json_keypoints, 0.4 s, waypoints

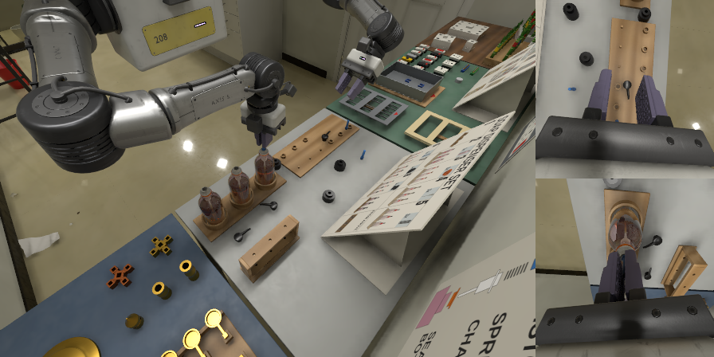R 428 -19 179, 0 0 -100, 97 26 0, 6. L 470 270 206, -5 -70 -71, -100 7 0, 32. Base. Camera 789 -329 608, -47 41 -78, 69 73 -3
{"right": {"points": [428.4, -18.5, 298.8, 415.6, -21.9, 178.8, 440.8, -15.1, 178.8]}, "left": {"points": [475.9, 354.6, 290.7, 444.2, 271.9, 205.6, 496.5, 268.4, 205.7]}, "base": [0.0, 0.0, 0.000]}

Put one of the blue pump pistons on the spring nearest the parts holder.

{"right": {"points": [428.4, -18.5, 294.2, 416.7, -21.7, 174.2, 439.9, -15.5, 174.2]}, "left": {"points": [475.8, 354.7, 290.9, 444.1, 271.9, 205.9, 496.3, 268.4, 205.9]}}
